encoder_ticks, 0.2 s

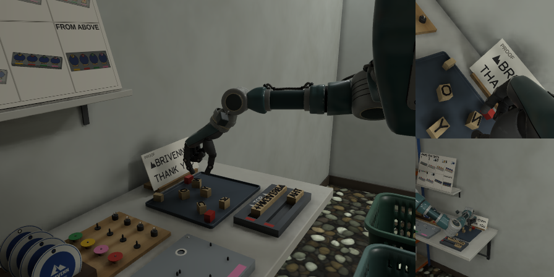R joints 16 53 -22 88 58 -51 -6, 550 -349 59, -1 0 -100, 96 27 -1, 15, tips 15 25 124, 15 68 125, 7 43 74, -10 40 66, -21 39 59. Torso joints 780. Base. Camera 87 390 412, 49 -83 -29, -87 -50 -3
2232,2652,1802,3045,2713,1472,1977,15,15,25,124,15,68,125,7,43,74,-10,40,66,-21,39,59,780,0,0,2048

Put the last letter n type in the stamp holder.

2258,2628,1789,3004,2715,1478,1948,15,15,26,124,15,68,125,6,43,74,-10,40,67,-21,39,59,780,0,0,2048
